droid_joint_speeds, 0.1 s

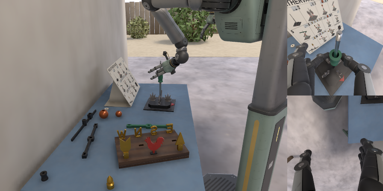R joints 134 61 -130 115 -82 17 97, 460 -372 433, 0 0 -100, 76 65 0, 126, tips 0 -75 145, 23 74 147, 0 74 147, -23 74 147. L joints 95 6 -144 117 -45 -72 -82, 529 76 233, 81 -11 -57, -13 -99 0, 24, tips 0 22 144, 23 -78 146, 0 -20 146, -23 -77 145. Torso joints 883. Base. Camera -440 1050 609, 71 -60 -36, -65 -76 -2

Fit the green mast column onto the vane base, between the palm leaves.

[0.00, 0.00, 0.00, 0.00, 0.00, 0.00, 0.00, 0.00, 0.000, 0.000, 0.000, 0.000, 0.000, 0.000, 0.000, 0.000, 0.000, 0.000, 0.000, 0.000, -0.02, -0.06, -0.08, -0.06, 0.09, 0.00, 0.00, 0.93, 0.000, 0.000, 0.000, 0.000, 0.000, 0.000, 0.000, 0.000, 0.000, 0.000, 0.000, 0.000, 0.000, 0.000, 0.000, 0.00]
